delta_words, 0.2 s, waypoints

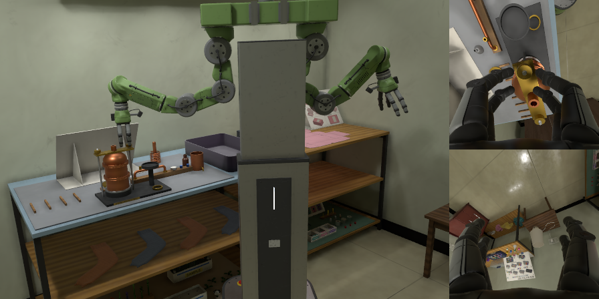R 738 320 1758, 34 94 3, -9 0 100, 126, tips 18 -74 147, 18 74 147, -18 74 147, -18 -74 147. L -466 425 1746, 0 100 0, 29 0 -96, 35, tips 18 26 147, 18 -25 146, -18 -25 147, -18 25 147. Base. Camera 1454, -1 26 96, 100 4 0

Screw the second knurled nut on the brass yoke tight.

R right 0 tipaway 0t500500500i500500500m500500500r500500500 L right 4 up 1 near 9 ccw 29 close 1t500501500i500500500m500501500r500499499 B500500500
